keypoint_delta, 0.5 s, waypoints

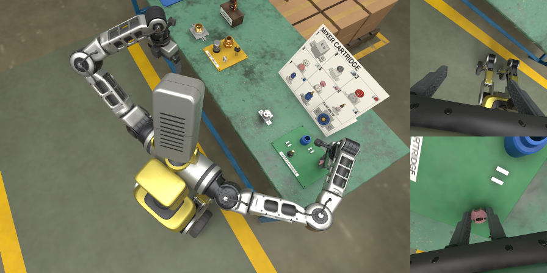R 523 1027 277, 0 100 0, 38 0 93, 29. L -156 760 615, 0 100 0, 78 0 -62, 110. Base. Camera 1048, 0 93 37, 100 1 0

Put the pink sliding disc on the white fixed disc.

R500487501503500507498500493 B500500500
